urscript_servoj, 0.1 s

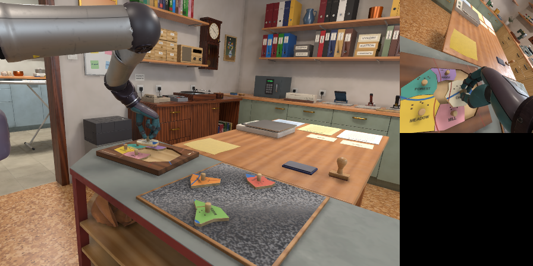R joints 24 80 69 88 -117 74 103, 644 101 89, -1 0 -100, 86 -50 -1, 6, tips 15 37 124, 24 59 125, 6 57 124, -10 42 57, -21 42 52. Torso joints 697. Camera -14 -565 330, 82 53 -24, 55 -83 5
servoj([0.4182, 1.4026, 1.1982, 1.5382, -2.0502, 1.2922, 1.7975])
rq_move(239)
set_thumb([0.015, 0.037, 0.124])
set_index([0.024, 0.059, 0.125])
set_middle([0.006, 0.057, 0.124])
set_ring([-0.010, 0.042, 0.057])
set_little([-0.021, 0.042, 0.052])
set_torso([0.697])

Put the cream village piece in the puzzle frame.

servoj([0.3455, 1.4458, 1.1730, 1.4490, -2.0633, 1.2845, 1.8094])
rq_move(255)
set_thumb([0.015, 0.041, 0.123])
set_index([0.023, 0.057, 0.124])
set_middle([0.006, 0.055, 0.124])
set_ring([-0.011, 0.042, 0.057])
set_little([-0.021, 0.041, 0.053])
